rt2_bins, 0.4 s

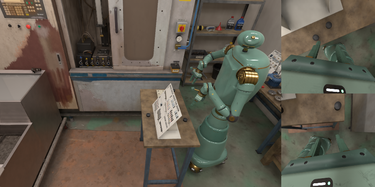R 319 -198 1023, 31 13 -94, 37 -93 0, 50. L 327 167 1032, 32 -13 -94, -37 -93 0, 50. Base. Camera 602 1383 1991, 13 -79 -61, -98 -18 3

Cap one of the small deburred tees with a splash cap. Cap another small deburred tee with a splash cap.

0 128 128 128 128 128 128 140 128 128 128 128 128 128 140 152 95 137
